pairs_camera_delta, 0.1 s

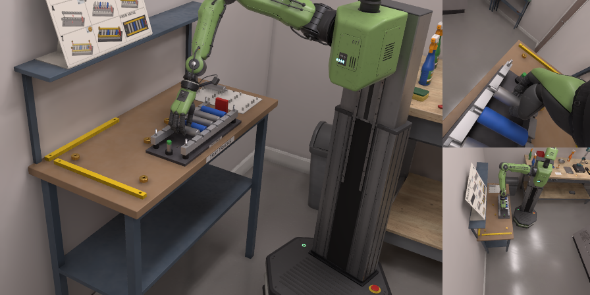R -126 -66 1952, 0 83 56, -50 49 -72, 22, tips 15 28 124, 22 65 126, 3 65 125, -12 65 122. Base. Camera 964, 5 -87 -49

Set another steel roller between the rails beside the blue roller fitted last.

position x=+0 y=+5 z=+3 rotation rx=+1.9 ry=+0.6 rz=-0.9 grip=-15 thumb thumb_x=+3 thumb_y=+28 thumb_z=-11 index index_x=-1 index_y=-15 index_z=-5 middle middle_x=+0 middle_y=-7 middle_z=-2 ring ring_x=+0 ring_y=-4 ring_z=-1 | base forward=+0 left=+0 turn_left=+0.0
